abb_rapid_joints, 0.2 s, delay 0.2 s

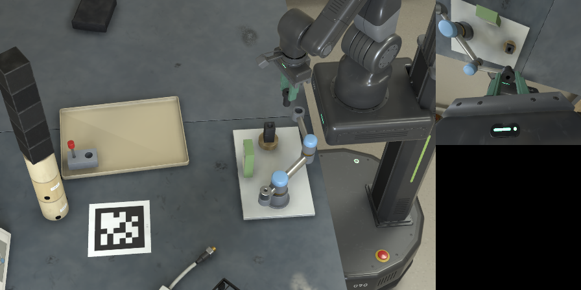R joints -35 7 126 0 47 13, 287 81 980, 0 0 -100, 38 -93 0, 29. Torso joints 472. Base. Camera 616 1306 2353, -7 -61 -79, -99 10 1
MoveAbsJ [-35.4,7.0,125.9,-0.1,47.1,13.2], vmax, fine, tool0;
g_MoveTo 29.0;
Set_torso [472.0];
Set_base [0.0,0.0,0.0];

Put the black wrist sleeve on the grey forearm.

MoveAbsJ [-37.3,6.5,128.2,0.3,45.5,14.8], vmax, fine, tool0;
g_MoveTo 19.3;
Set_base [0.1,0.1,0.0];
